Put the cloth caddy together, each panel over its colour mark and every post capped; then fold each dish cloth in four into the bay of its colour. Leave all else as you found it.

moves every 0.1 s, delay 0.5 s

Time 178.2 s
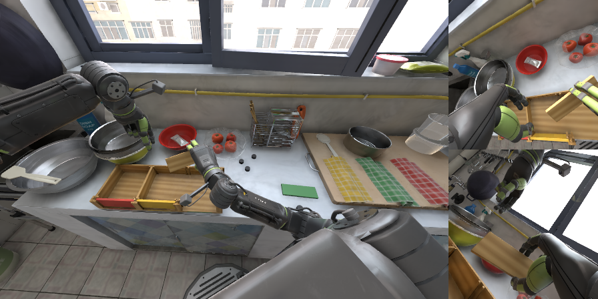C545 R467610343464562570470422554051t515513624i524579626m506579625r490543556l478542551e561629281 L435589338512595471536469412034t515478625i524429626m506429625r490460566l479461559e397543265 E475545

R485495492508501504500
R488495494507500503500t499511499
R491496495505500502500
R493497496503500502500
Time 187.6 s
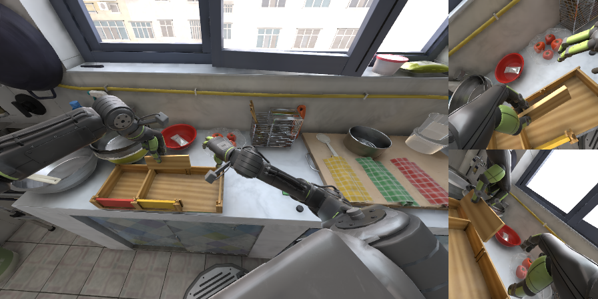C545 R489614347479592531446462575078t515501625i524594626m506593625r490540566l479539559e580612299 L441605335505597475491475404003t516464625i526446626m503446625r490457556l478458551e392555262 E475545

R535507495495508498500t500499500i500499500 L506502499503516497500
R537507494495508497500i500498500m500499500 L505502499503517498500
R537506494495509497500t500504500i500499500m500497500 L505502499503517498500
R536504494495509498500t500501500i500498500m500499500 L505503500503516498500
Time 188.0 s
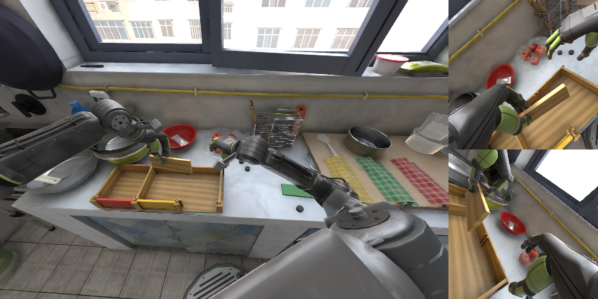C545 R497617348486597520445475580074t515503625i524593626m506591625r490540566l479539559e587606300 L443606336502597477470479407003t517464625i526446626m505446625r490457556l478458551e391558261 E475545

R535504493495509498500t500506500i500498500m500497500 L505503500503516498500t504470487i494516493
R536506493495509497500t500499500m500499500 L504503499503516497500
R537507493495509497500t500504500m500497500 L504502499503516497500
R537507493495508497500t500498500i500499500m500501500 L504503499503517498500
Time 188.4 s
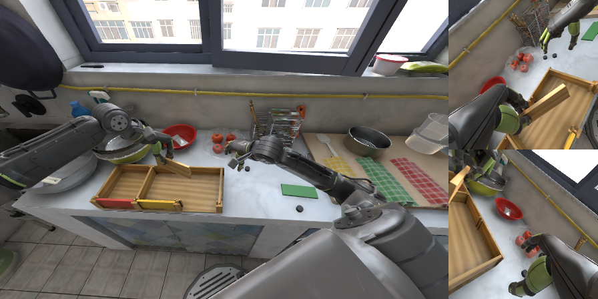C545 R513620346491599513454485587074t515503625i524592626m506591625r490540566l479539559e599600294 L446608336500598481447484417003t517464625i526446626m505446625r490457556l478458551e392562262 E475545

R536506493496508497500t500503500i499500500m500498500 L505502499503517498500t502471487
R536506493497509498500t500498500i500502500m500501500 L505503499503516498500e507503506
R535507492497508499500i500499500 L505502500503516498500
R536509492498508499500 L505502500503516498500
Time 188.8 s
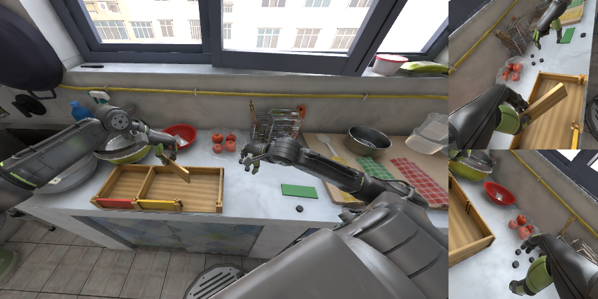C545 R529623343496600507466492594068t515506625i524590626m506589625r490540566l479539559e611589287 L448609337500599486428490431003t517463625i522444626m505446624r490457556l478458551e393566263 E475545

R537509492499508499500 L504503499503517498500t501471487m500510495
R537508491500508499500t500498500i500502500 L504503499503517498500
R537508490500508499500t500504500i500499500m500497500 L504502499503516498500
R537509490500508499500t500500499m500499500 L505502500503516498500
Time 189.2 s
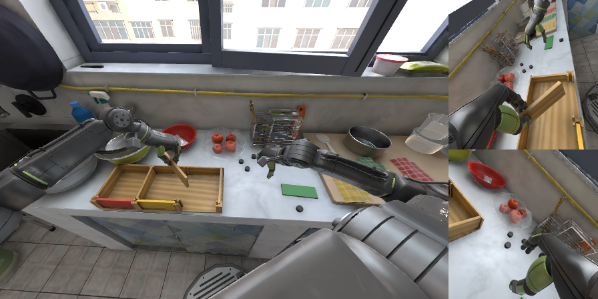C545 R546627340499600500479499598069t515506625i524591626m506588625r490540566l479539559e618584276 L450611338500600491412495453002t517463625i522444626m505447624r490457556l478458551e396568265 E475545

R536509490500508499500t500507500i500497500m500496500r500500499 L504503499502516498500t500472487
R535509489500508499500t500499500i500499500m500501500r500500501 L504503499502516498500
R535509490500508499500e490512469 L503503499502513499500
R534510491500507500500r500500501e487514472 L503505499502510499500
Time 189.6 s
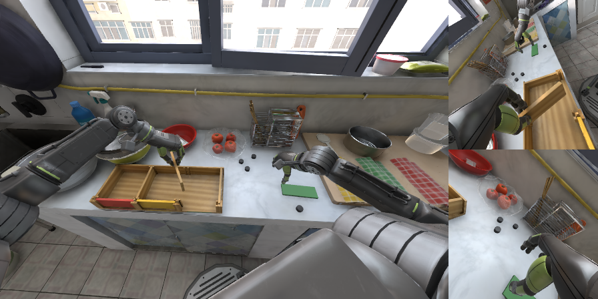C545 R562631337499600500491500600069t515505625i524590626m506588625r490540566l479539559e618591257 L452613338501600495403500476003t517463624i522444626m506446625r490457556l478458551e400570268 E475545

R529511492500506500500 L502508499502507499500
R523512493500505499500 L500510499501505499500
R515513495500504499500 L500511499
R509514497 L500511500t499472487i498517493m500511494
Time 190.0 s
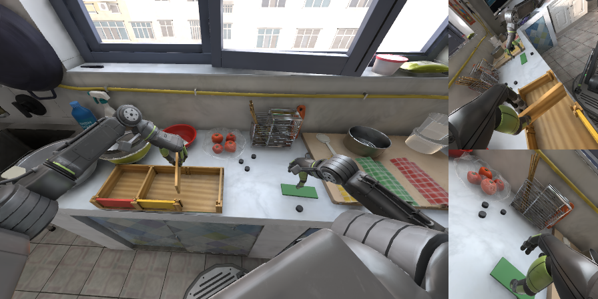C545 R578635333500600500503500600065t515508625i524588626m506587625r490540566l479539559e615595243 L454614339503600498400503499003t516463624i522444626m506446625r490457556l478458551e406572272 E475545

R503513498500501500500 L499510500
R500511499 L499508499
R499508499 L499505499
R499504499 L499502499i497514494m498514493
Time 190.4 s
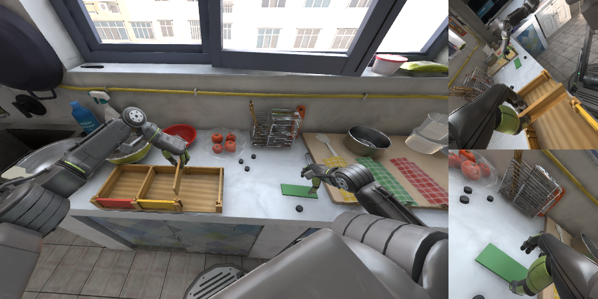C545 R588640331500600499510501600067t515506625i524588626m506588625r490540566l479539559e612598235 L455618339504600499400504507003t516463624i522444626m506446625r490457556l478458551e408574273 E475545

hold
R500500499 L500499499t504473488m498515492
hold
hold
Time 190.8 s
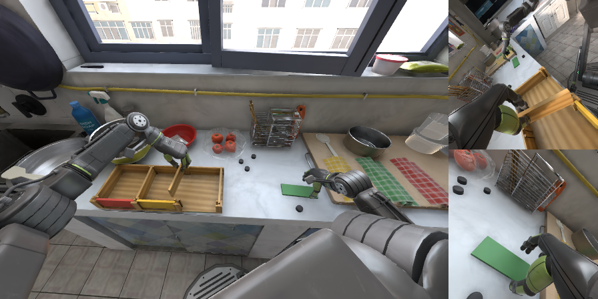C545 R589646331500600499511501599067t515506625i524588626m506588625r490540566l479539559e611599234 L455623339504600499400504507003t513463624i523446626m507444626r490457556l478458551e409576273 E475545

hold
hold
R499498499 L499499498t505473488m496516492
R498498499
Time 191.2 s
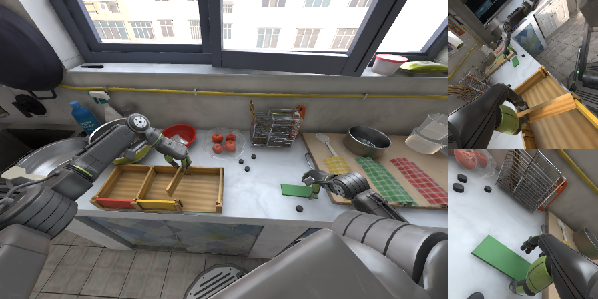C545 R589647331500600499511501599067t515506625i524588626m506588625r490540566l479539559e611600234 L455623339504600499400504507002t512463624i523446626m508443626r490457556l478458551e409576273 E475545

hold
hold
hold
L499499499500499500500
L499499499500497500500
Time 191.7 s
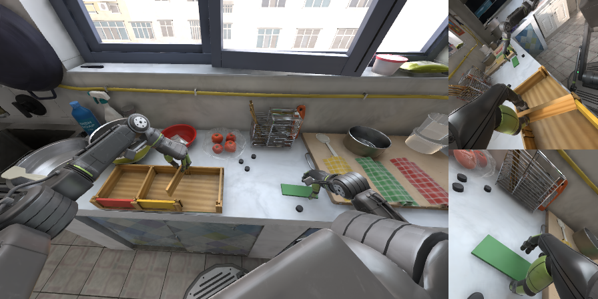C545 R589647331500600499511501599067t515506625i524588626m506588625r490540566l479539559e610600234 L455623339504600499400504507003t512463624i523446626m507444626r490457556l478458551e409576273 E475545

L499500498500495499500t506472488m498516491
L499500498499494499500
L499500498499493499500e493500496
L499500499499493498500
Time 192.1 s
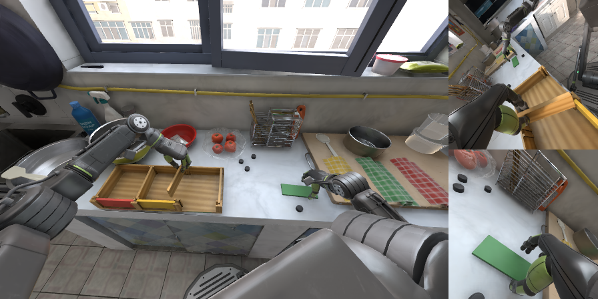C545 R589647331500600499511501599067t515506625i524588626m506588625r490540566l479539559e610600234 L455623339504600499400504506003t512463624i523446626m507444626r490457556l478458551e409576273 E475545

L499500499500493498500
L500501498500493499500
L499501498500494499500
L499500499500496499500
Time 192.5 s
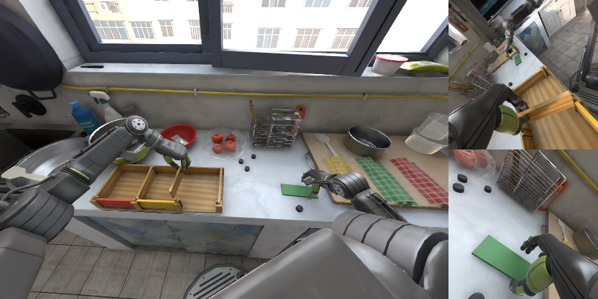C545 R589647331500600499511501599067t515506625i524588626m506588625r490540566l479539559e611600234 L455624339505600499400505497003t513463624i523446626m506444625r490457556l478458551e407577271 E475545

hold
hold
hold
hold
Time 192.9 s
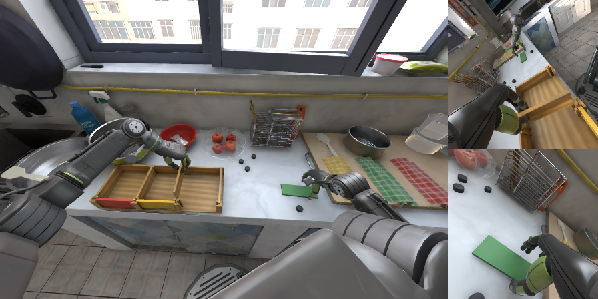C545 R589647331500600499511501599067t515506625i524588626m506588625r490540566l479539559e611600234 L454624339507600499401507488003t513463624i523446626m506444625r490457556l478458551e404578269 E475545

hold
Lt507472488i498513495
hold
hold
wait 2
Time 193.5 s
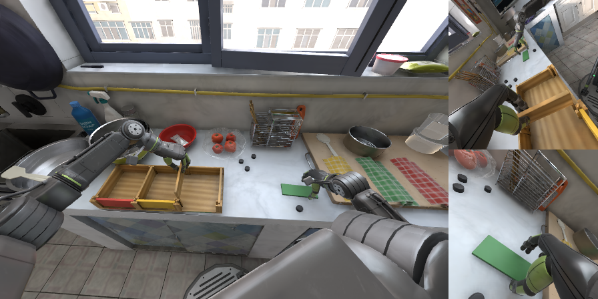C545 R589647331500600499511501599067t515506625i524588626m506588625r490540566l479539559e611600234 L454625339508600499401507486003t513463624i523446626m506444625r490457556l478458551e403578268 E475545

hold
hold
hold
hold
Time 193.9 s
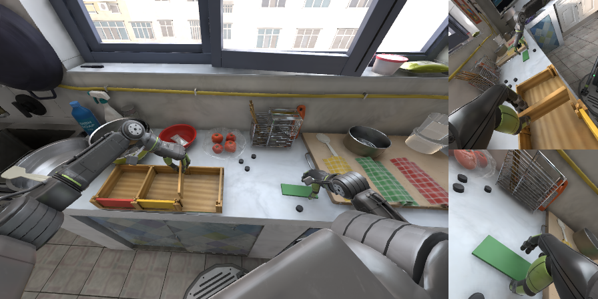C545 R589647331500600499511501599067t515506625i524588626m506588625r490540566l479539559e611600234 L454625339508600499401507486003t515463624i523445626m506445625r490457556l478458551e403578268 E475545

hold
Lt504472487m499514492
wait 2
L499499499500501500500
L499499499499502500500
L500499499499503500500
L500499499499504501500
L499499499499505501500t503473488i498515494m500514493
